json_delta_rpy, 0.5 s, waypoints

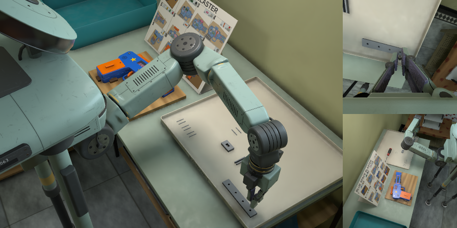R 494 -384 69, 0 1 -100, 10 -99 0, 8. Base. Camera -41 -734 1004, 43 56 -71, 78 -62 -3

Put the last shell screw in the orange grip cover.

{"arm": {"position": {"x": 0.9, "y": 5.1, "z": 18.3}, "rotation": {"roll": 0.1, "pitch": 0.0, "yaw": 1.0}, "grip": 0.00}}
